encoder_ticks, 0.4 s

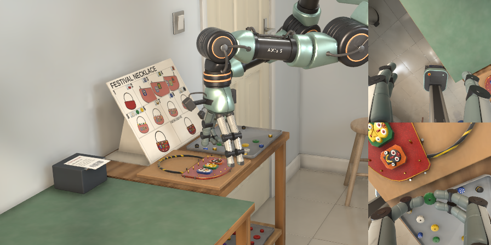R joints -12 28 86 28 -74 72, 336 -411 42, 0 0 -100, 28 -96 0, 17, tips 0 -18 129, 12 16 131, -12 16 131. L joints 41 -11 58 -9 -99 96, 614 134 243, 0 0 -100, 0 -100 0, 126, tips 0 75 145, 12 -74 147, -12 -74 147. Torso joints 945. Base. Camera 1195 1283 699, -38 -88 -29, -91 41 -4
1907,2362,3026,2370,1210,2866,17,0,-18,129,12,16,131,-12,16,131,2514,1917,2707,1948,918,3142,126,0,75,145,12,-74,147,-12,-74,147,945,0,0,2048

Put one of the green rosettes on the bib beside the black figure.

2051,2252,2926,2257,1163,2858,13,0,-16,129,12,14,130,-12,14,130,2512,1917,2711,1947,916,3142,126,0,75,145,12,-74,147,-12,-74,147,945,0,0,2048
